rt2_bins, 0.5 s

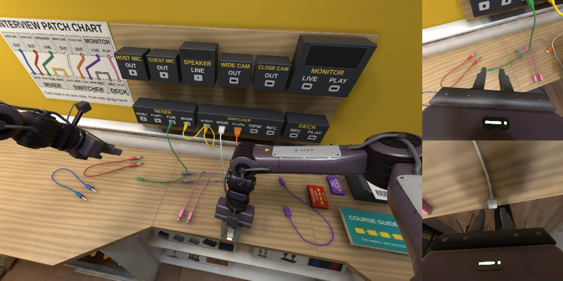R 343 -71 29, -38 14 -91, -34 -94 0, 34. L 550 294 227, 47 -33 -82, -57 -82 0, 28. Base. Head -2 44. Camera 138 -2 656, 72 -3 -70, -4 -100 0

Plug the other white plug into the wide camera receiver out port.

0 135 124 123 128 128 128 170 128 128 128 128 128 128 190 128 128 128 128 128
